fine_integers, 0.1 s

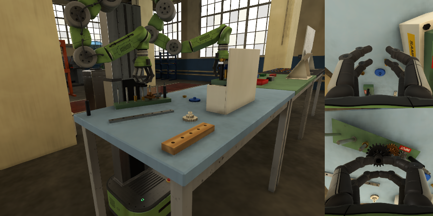R 126 -45 983, 0 0 -100, 2 100 0, 11, tips 19 -14 130, 18 13 130, -18 6 130, -18 -5 130. L 364 397 1005, 0 0 -100, 92 -38 0, 30, tips 18 23 147, 18 -23 147, -18 -23 147, -18 23 147. Base. Camera 903 -686 1118, -68 68 -27, 71 70 -3
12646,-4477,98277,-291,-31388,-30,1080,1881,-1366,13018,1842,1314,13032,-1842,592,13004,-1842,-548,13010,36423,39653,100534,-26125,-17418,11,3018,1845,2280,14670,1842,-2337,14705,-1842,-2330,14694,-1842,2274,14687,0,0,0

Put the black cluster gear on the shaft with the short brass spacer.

12615,-4431,97856,-288,-31378,-31,0,1798,-237,12367,1742,-491,11932,-1842,-1103,11787,-1842,1131,11895,36414,39663,100532,-26126,-17419,10,2983,1846,2223,14668,1842,-2348,14700,-1842,-2341,14689,-1842,2312,14683,25,0,0
